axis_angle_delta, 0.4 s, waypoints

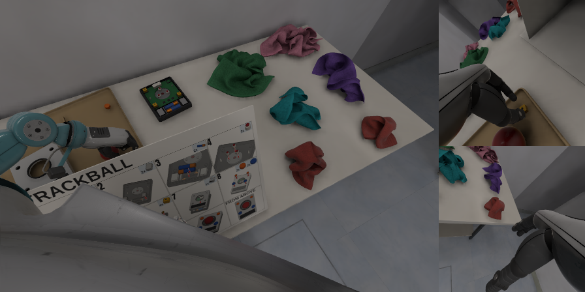R 392 -410 189, 0 0 -100, 100 0 0, 96, tips 15 -12 123, 21 106 124, 4 106 125. L 290 365 40, 3 -4 -100, -75 66 -5, 10, tips 15 -29 125, 16 -65 125, 6 -43 74. Base. Head 20 60. Camera 123 23 569, 47 17 -87, 34 -94 0

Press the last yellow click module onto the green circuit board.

right position: 0.0 0.0 0.0
left position: -0.3 0.1 -0.4; rotation: 0.01 0.08 1.00 1.0; gripper: 1.0; thumb: 0.0 0.0 0.0; index: 0.0 0.0 0.0; middle: 0.0 0.0 0.0
base: 0.0 0.0 0.0
head: -0.1 0.1
